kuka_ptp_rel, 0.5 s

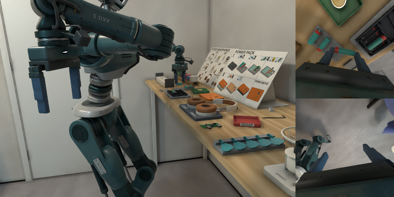R joints 88 18 72 113 84 107 48, 164 -571 1075, 0 0 -100, 0 -100 0, 110. L joints 83 107 -98 109 87 -76 -30, 269 543 917, 0 1 -100, -53 -85 -1, 64. Torso joints 419. Base. Camera 499 -1011 1200, -28 93 -24, 96 27 -4

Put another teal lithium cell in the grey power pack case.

L: PTP_REL {A1 -1.71, A2 -0.06, A3 1.05, A4 3.61, A5 -0.79, A6 0.64, A7 -15.69}
L: GRIP(53.9)
